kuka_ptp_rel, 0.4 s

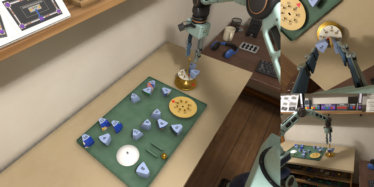R joints 36 48 -2 66 1 65 -106, 529 -381 207, 1 -1 -100, 93 -37 1, 54. Torso joints 430. Base. Camera 198 425 791, 45 -53 -72, -78 -63 -3

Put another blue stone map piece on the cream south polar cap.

PTP_REL {A1 -8.15, A2 -14.79, A3 -2.61, A4 24.41, A5 1.72, A6 -9.37, A7 11.87}
GRIP(57.5)
SET_torso({t1 -1.2})
